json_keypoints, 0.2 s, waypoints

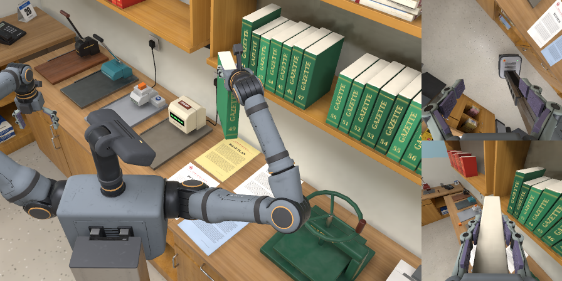R 381 -325 841, 92 17 -34, 18 -98 0, 40. L 403 336 572, 0 0 -100, 0 -100 0, 106. Camera -635 -260 1526, 72 -1 -70, 0 -100 1
{"right": {"points": [270.4, -345.5, 882.1, 375.8, -295.5, 840.8, 386.7, -354.9, 840.9]}, "left": {"points": [402.9, 336.1, 692.3, 402.9, 273.2, 572.2, 402.9, 399.2, 572.4]}}

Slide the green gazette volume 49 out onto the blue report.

{"right": {"points": [277.8, -339.6, 881.3, 383.4, -294.7, 840.9, 392.4, -333.4, 840.9]}, "left": {"points": [401.8, 336.7, 692.5, 402.0, 273.7, 572.5, 402.1, 399.7, 572.5]}}
